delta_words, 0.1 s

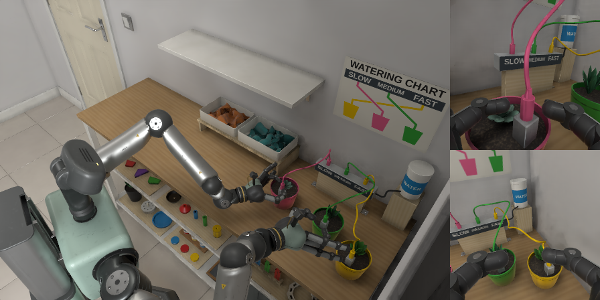R 244 822 581, 87 22 44, 45 0 -89, 35, tips 0 -27 129, 23 103 129, 0 25 130, -23 102 129. L 190 986 872, 97 -2 24, 24 0 -97, 33, tips 0 27 129, 23 -90 138, 0 -24 131, -23 -92 138. Base. Camera 1107, -2 68 74, 100 3 0

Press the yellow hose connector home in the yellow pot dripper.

R right 0 open 1t500500500i500500501m500501500r500499500 L right 0 open 1t500500500i500491494m500498500r500495496
